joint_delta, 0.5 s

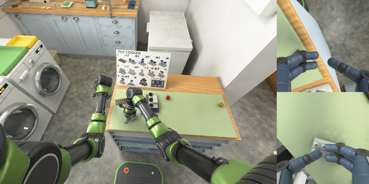R joints -34 23 66 34 -110 62, 452 95 34, 0 0 -100, 92 -38 0, 5, tips 0 -11 128, 12 11 129, -12 11 129. L joints 3 13 88 -33 -80 -123, 582 307 84, -1 -1 -100, 49 87 -1, 18, tips 0 18 129, 12 -17 130, -12 -17 130. Torso joints 770. Base. Camera 106 8 884, 56 5 -83, 9 -100 0

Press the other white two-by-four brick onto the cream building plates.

R499499514503489508495t500504501i500496501m500496501 L500500500500500500499t500500500i500500500m500500500 B500500500
